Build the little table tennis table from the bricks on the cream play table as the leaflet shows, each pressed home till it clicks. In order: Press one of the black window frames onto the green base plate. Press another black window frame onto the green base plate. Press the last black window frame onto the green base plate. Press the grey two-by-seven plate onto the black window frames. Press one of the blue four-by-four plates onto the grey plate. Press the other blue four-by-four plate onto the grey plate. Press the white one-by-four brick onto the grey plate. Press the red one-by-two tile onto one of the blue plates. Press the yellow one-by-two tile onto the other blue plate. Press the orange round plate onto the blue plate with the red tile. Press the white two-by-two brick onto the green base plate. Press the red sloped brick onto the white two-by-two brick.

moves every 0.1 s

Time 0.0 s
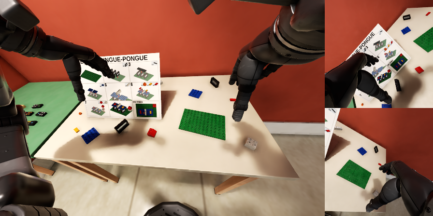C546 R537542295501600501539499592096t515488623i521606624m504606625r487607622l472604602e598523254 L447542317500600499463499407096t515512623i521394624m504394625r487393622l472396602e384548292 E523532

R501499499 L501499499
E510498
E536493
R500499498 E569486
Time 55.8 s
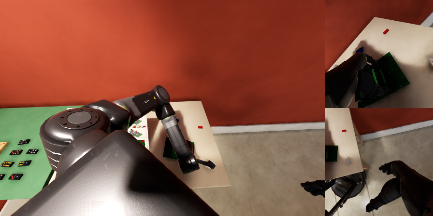C552 R618607242442578476548557567096t515488623i521606624m504606625r487607622l472604602e619557161 L535671297500600500480500402037t517488624i516416626m506455563r490457556l478458551e494591334 E540552

L499501500500501500500
L499502500
hold
L499502500
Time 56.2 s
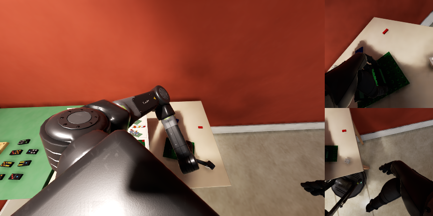C552 R618607242442578476548557567096t515488623i521606624m504606625r487607622l472604602e619557161 L535672297500600500479500402037t516487624i516416626m506455563r490457556l478458551e494591334 E540552

hold
L499499500
hold
hold
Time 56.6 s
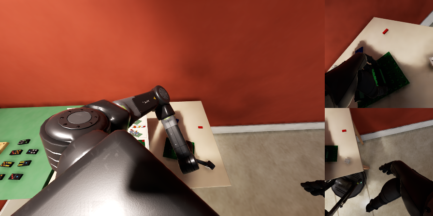C552 R618607242442578476548557567096t515488623i521606624m504606625r487607622l472604602e618557161 L535671297500600500479500402037t515488624i516416626m506455563r490457556l478458551e494591334 E540552

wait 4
L500502500
L500504500
L499506500
L499506500
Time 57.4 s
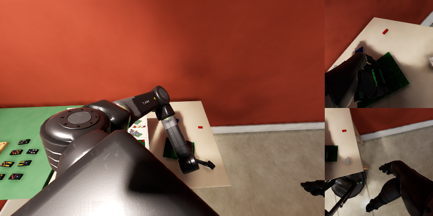C552 R618607242442578476548557567096t515488623i521606624m504606625r487607622l472604602e619557161 L536672297500600500479500402037t514488624i515416626m506455563r490457556l478458551e494591334 E540552

L499506500
L499507500
hold
hold
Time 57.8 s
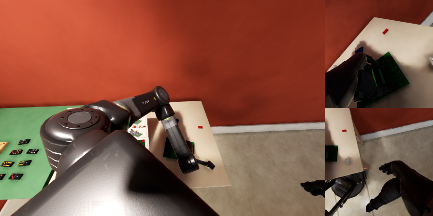C552 R618607242442578476548557567096t515488623i521606624m504606625r487607622l472604602e619557161 L536672297501600500479500402037t515488624i515416625m506455563r490457556l478458551e494591334 E540552

L499506500
L498505500
L498506500
hold
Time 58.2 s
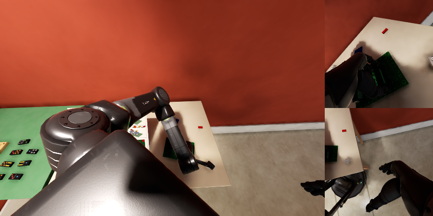C552 R618607242442578476548557567096t515488623i521606624m504606625r487607622l472604602e619557161 L536673298501600500479500402037t515488624i515416625m506455563r490457556l478458551e494592333 E540552

L498506500
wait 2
L499501500t500481498i501519498
L498503500t500498500i500502500
L498504500t500501500i500499500
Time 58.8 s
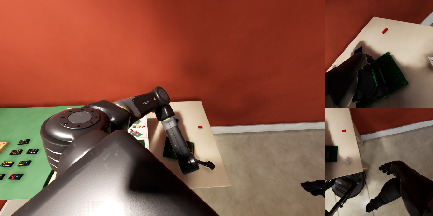C552 R618607242442578476548557567096t515488623i521606624m504606625r487607622l472604602e619557161 L536673297501600500479500402038t515489624i515415625m506455563r490457556l478458551e493592333 E540552

Lt500501500i500499500
Lt500502500i500499500
Lt500502500i500498500
Lt500509500i500492500m500501504r500502502l500502502
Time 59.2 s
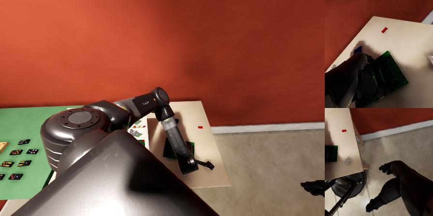C552 R618607242442578476548557567096t515488623i521606624m504606625r487607622l472604602e618557161 L535674297500600500479500402042t515491624i515412625m506455563r490457556l478458551e493592333 E540552

Lt500512500i500488500m500500506r500502506l500502505
Lt500509500i500492500m500500506r500500505l500501504
Li500499500m500500506r500500503l501500503
Li500503500m500501505r500500502
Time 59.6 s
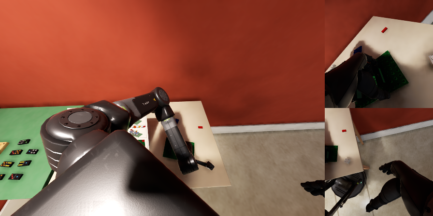C552 R618607242442578476548557567096t515488623i521606624m504606625r487607622l472604602e618557161 L535674297500600500479500402057t515502624i515403626m506456571r490459561l479460556e493592333 E540552

Lr500500502l500500502
Lm500500502r500500502
L499495501r500500502l500500502
L500488501r500500502
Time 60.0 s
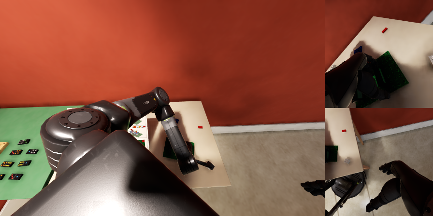C552 R618607242442578476548557567096t515488623i521606624m504606625r487607622l472604602e619557161 L535673297500600500479500402056t515502624i515405625m506456574r490459564l478460558e493592333 E540552

L500478502l501500501
L500469502r500501501l500500501e502483509
L499463506r500501501e500479512
L497462512499498500500l500501501e494477515
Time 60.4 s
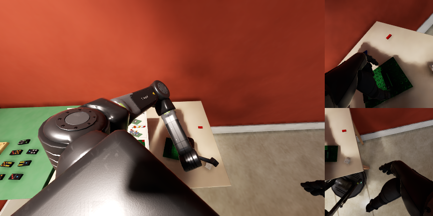C552 R618607242442578476548557567096t515488623i521606624m504606625r487607622l472604602e618557161 L536662298501600500479500402056t515502624i515405625m506456574r490460565l478460559e493586336 E540552

L493467521499495501500e485478518
L488473530498492501500e477477519
L485479538498490501500e470478519
L483482542498489501500e465479518
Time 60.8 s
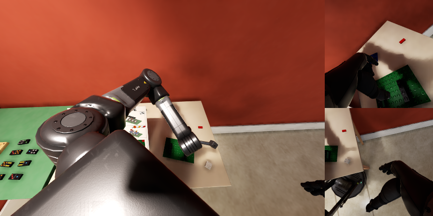C552 R618607242442578476548557567096t515488623i521606624m504606625r487607622l472604602e619557161 L531650311499600497491497400056t515502624i515405625m506456574r490460566l478461560e484577344 E540552

L482483542499489501500e464479516
L481484543499489501500e463480513
L481484543499489500500e463478511
L481484544498489501500
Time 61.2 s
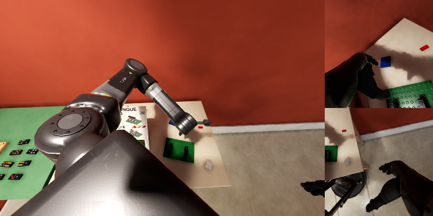C552 R618607242442578476548557567096t515488623i521606624m504606625r487607622l472604602e619557161 L525645326499600495504496400056t515502624i515405625m506456574r490460566l478461560e469569350 E540552

L481483544498489501500
L482484544498489501500
L482484543499489501500
L483483543499489501500e474482501
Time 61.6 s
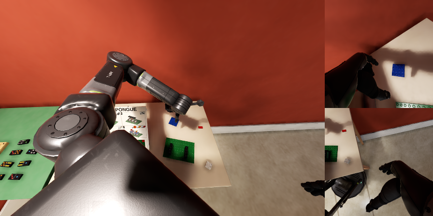C552 R618607242442578476548557567096t515488623i521606624m504606625r487607622l472604602e619557161 L518638344499600492520493402056t515502624i515405625m506456574r490460566l478461560e456562351 E540552

L482482543499489501500
L480484541498489501500
L476487538498490501500
L469490533498490501500
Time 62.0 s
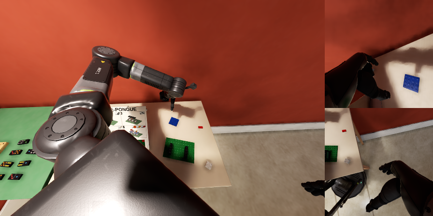C552 R618607242442578476548557567096t515488623i521606624m504606625r487607622l472604602e619557161 L509631362499599489536490407056t515502624i515405625m506456574r490460566l478461560e446556350 E540552

L463494527499489500500
L458497520499489500500e468495491
L455501516498489501500e467495489
L453502514498489501500e468496488
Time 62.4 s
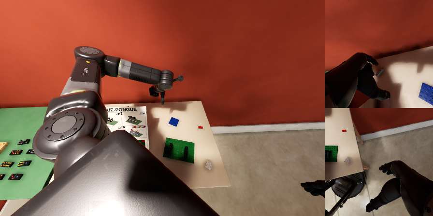C552 R618607242442578476548557567096t515488623i521606624m504606625r487607622l472604602e619557161 L495631369500599487548489413056t515502624i515405625m506456574r490460566l478461560e433555347 E540552

L452503514498489501500
L453502515498490500500
L455500514498490500500
L458501512498490501500
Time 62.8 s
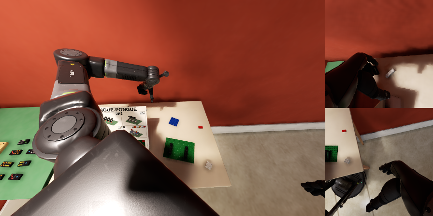C552 R618607242442578476548557567096t515488623i521606624m504606625r487607622l472604602e619557161 L474632376502599484562486422056t515502624i515405625m506456574r490460566l478461560e420554341 E540552

L465501509499492501500
L474501507499494501500
L484501505
L493500503500498500500
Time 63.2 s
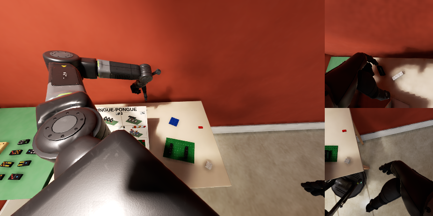C552 R618607242442578476548557567096t515488623i521606624m504606625r487607622l472604602e619557161 L465632378502598482567485427056t515502624i515405625m506456574r490460566l478461560e414554337 E540552

hold
hold
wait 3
L501500499
hold
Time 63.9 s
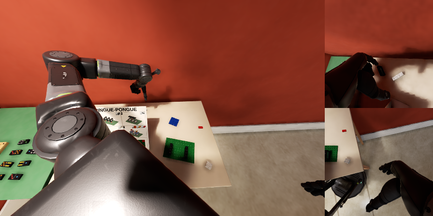C552 R618607242442578476548557567096t515488623i521606624m504606625r487607622l472604602e619557161 L465632378503598483568486428056t515502624i515405625m506456574r490460566l478461560e414554337 E540552

hold
hold
L497501499
L493503500
L488506501
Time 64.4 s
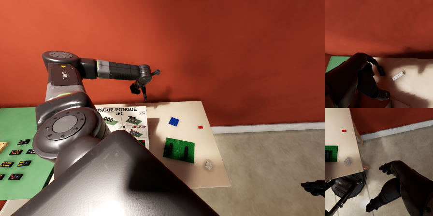C552 R618607242442578476548557567096t515488623i521606624m504606625r487607622l472604602e619557161 L464633378502598483568486428056t515502624i515405625m506456574r490460566l478461560e413554337 E540552

L485508501
L482510501500501500500
L480511502
L479512502
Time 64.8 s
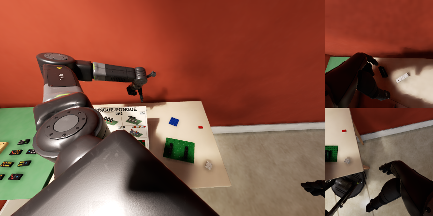C552 R618607242442578476548557567096t515488623i521606624m504606625r487607622l472604602e619557161 L457637379502598482567486427056t515502624i515405625m506456574r490460566l478461560e410554334 E540552

L479512502
L479512502
L479512502
L480512501
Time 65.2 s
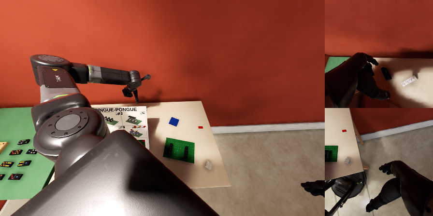C552 R618607242442578476548557567096t515488623i521606624m504606625r487607622l472604602e619557161 L450642380502598482567485427056t515502624i515405625m506456574r490460566l478461560e407554331 E540552

L480513500500501500500
L481513500
L481512500
L484513500
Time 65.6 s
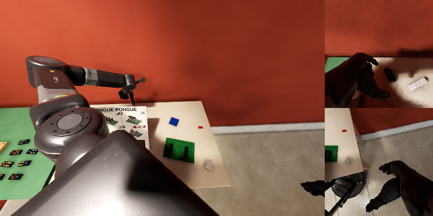C552 R618607242442578476548557567096t515488623i521606624m504606625r487607622l472604602e619557161 L441648380502598482566485427056t515502624i515405625m506456574r490460566l478461560e404554329 E540552

L487515501
L491518501
L495520501
L498520501
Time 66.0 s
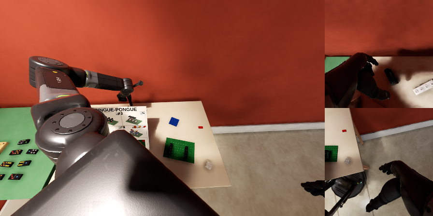C552 R618607242442578476548557567096t515488623i521606624m504606625r487607622l472604602e619557161 L437655380502598482566485427056t515502624i515405625m506456574r490460566l478461560e405556330 E540552

L500518500
L500514499
L500510499
L499505500
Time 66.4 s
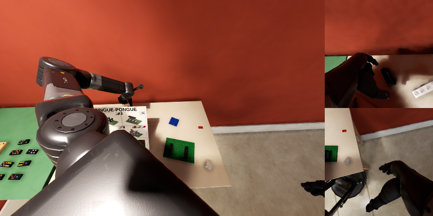C552 R618607242442578476548557567096t515488623i521606624m504606625r487607622l472604602e619557161 L436662380502598482566485427056t515502624i515405625m506456574r490460566l478461560e408558332 E540552

L500501500
hold
hold
hold
L501500500501500501500
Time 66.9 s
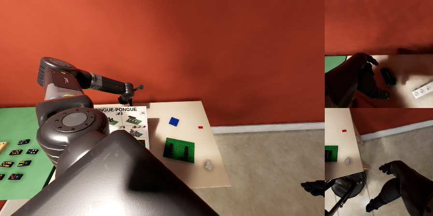C552 R618607242442578476548557567096t515488623i521606624m504606625r487607622l472604602e619557161 L436662380502598482566485427056t515502624i515405625m506456574r490460566l478461560e408558332 E540552

L501502499
L501504499501501501500e504498504
L500505499502500502500e505500504
L500505499502500502500e505501504
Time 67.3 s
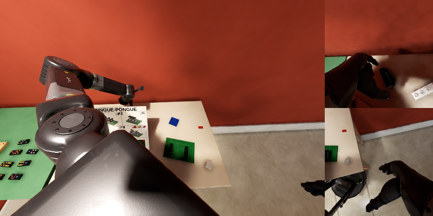C552 R618607242442578476548557567096t515488623i521606624m504606625r487607622l472604602e619557161 L436664380500599485566489426056t515502624i515405625m506456574r490460566l478461560e410558333 E540552

L500506498
L500505499501500501500
L500506500
L499506499501500501500
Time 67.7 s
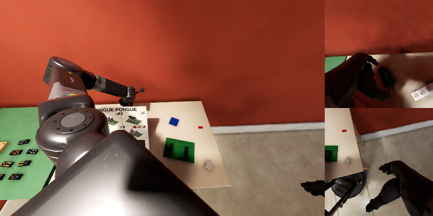C552 R618607242442578476548557567096t515488623i521606624m504606625r487607622l472604602e619557161 L436667380499599486567490426056t515502624i515405625m506456574r490460566l478461560e411559334 E540552

L499505499
L500505499
L500505500
L500505500
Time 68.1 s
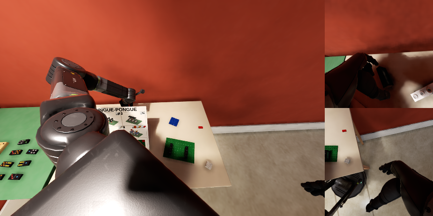C552 R618607242442578476548557567096t515488623i521606624m504606625r487607622l472604602e619557161 L436669380498599486566491426056t515502624i515405625m506456574r490460566l478461560e413560335 E540552

L500505500
L500506500
L500506500
L500505500
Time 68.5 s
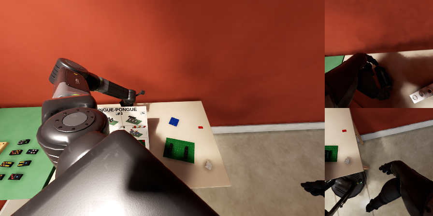C552 R618607242442578476548557567096t515488623i521606624m504606625r487607622l472604602e619557161 L436672380498599486566491426056t515502624i515405625m506456574r490460566l478461560e414561336 E540552

L500504500
L500503499
hold
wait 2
Lt500496500i500503500
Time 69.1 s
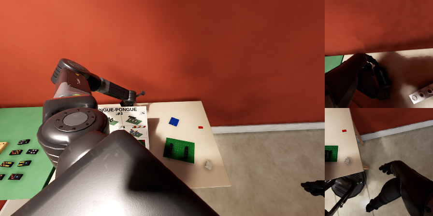C552 R618607242442578476548557567096t515488623i521606624m504606625r487607622l472604602e619557161 L436673380498599486566491426053t515500624i515407625m506456574r490460566l478461560e415562337 E540552

Lt500495500i500505500
Lt500495500i500505500
Lt500495500i500505500
Lt500495500i500505500
Lt500495500i500505500
Lt500495500i500505500
Lt500496500i500505500
Lt500499500i500501500
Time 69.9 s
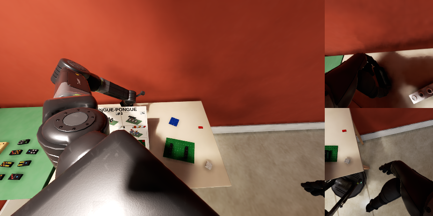C552 R618607242442578476548557567096t515488623i521606624m504606625r487607622l472604602e619557161 L436673380498599486566491426041t515492624i515415625m506456574r490460566l478461560e415562337 E540552

Lt500486499i501514499m500500498r500500499l501499499
Lt501473496i502526496m500500497r500500497l501500497
Lt502466494i503533493m500500497l501500497
Lm500500497r500500497l501500497
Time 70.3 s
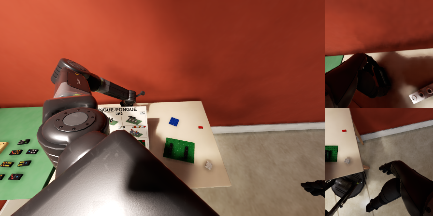C552 R618607242442578476548557567096t515488623i521606624m504606625r487607622l472604602e619557161 L436673380498599486566491426038t515490624i515417625m506456571r490460563l479461557e415562337 E540552

Lt503465493i504535492m500500497r500500497l501500497
Lm500500497
Lm500500497r500500497l500500498
hold
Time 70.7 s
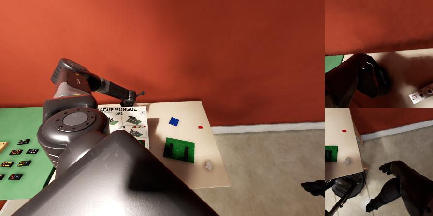C552 R618607242442578476548557567096t515488623i521606624m504606625r487607622l472604602e619557161 L436673380498599486566491426038t515489624i515417625m506456567r490460560l479461554e415562337 E540552

Lm500500497r500499497l500499498
L500495500
L500489500m500500497
L500480500m500499498r499499499l500499499
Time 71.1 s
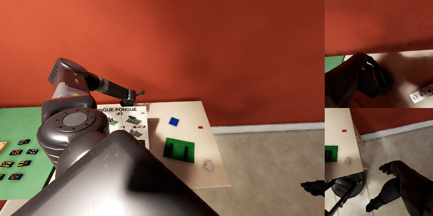C552 R618607242442578476548557567096t515488623i521606624m504606625r487607622l472604602e619557161 L436671380498599486567491426038t515489624i515417625m506456564r490459557l479460552e414561336 E540552

L500472500
L501465500
L501462498r500499499l500499499
L505463499
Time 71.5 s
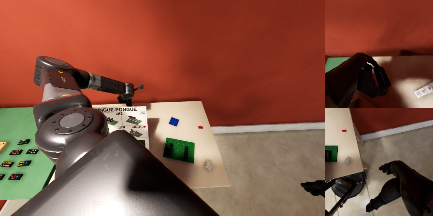C552 R618607242442578476548557567096t515488623i521606624m504606625r487607622l472604602e619557161 L436657380498599487567491426038t515489624i515417625m506455563r490458556l478458551e407556331 E540552

L510465499
L518471499500500500500
L525476498
L533480499
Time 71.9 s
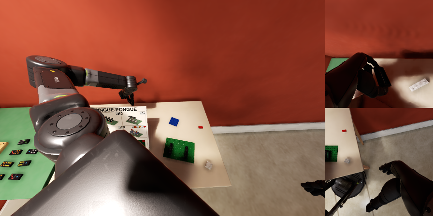C552 R618607242442578476548557567096t515488623i521606624m504606625r487607622l472604602e619557161 L442647379498599487566491426038t515489624i515417625m506455563r490458556l478458551e405554329 E540552

L537484498
L540486498
L540486497
L540487495500501500500e524499518
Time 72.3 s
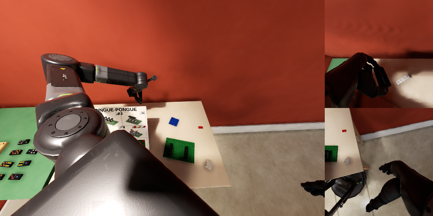C552 R618607242442578476548557567096t515488623i521606624m504606625r487607622l472604602e619557161 L457641378498599487567491426038t515489624i515417625m506455563r490458556l478458551e412555335 E540552

L540489493500502500500
L540492492500504500500
L539496489500506500500
L539498488500508500500
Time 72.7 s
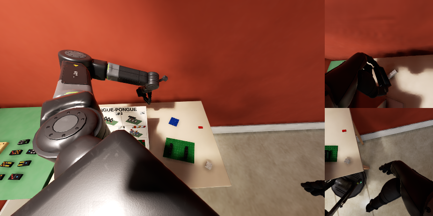C552 R618607242442578476548557567096t515488623i521606624m504606625r487607622l472604602e619557161 L475638374497599487562492422038t515489624i515417625m506455563r490458556l478458551e421556341 E540552

L540499487500509500500
L540499487500509500500
L540499486500509499500e529500512
L540499486500510499500
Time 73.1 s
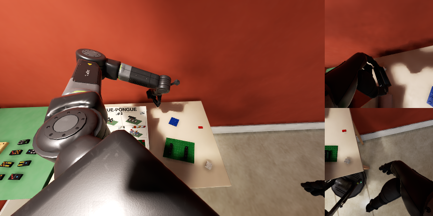C552 R618607242442578476548557567096t515488623i521606624m504606625r487607622l472604602e619557161 L491637369496599488551491414038t515489624i515417625m506455563r490458556l478458551e432557346 E540552

L539499486500510499500
L537500485500509500500
L534501484500509500500
L529504480500509500500
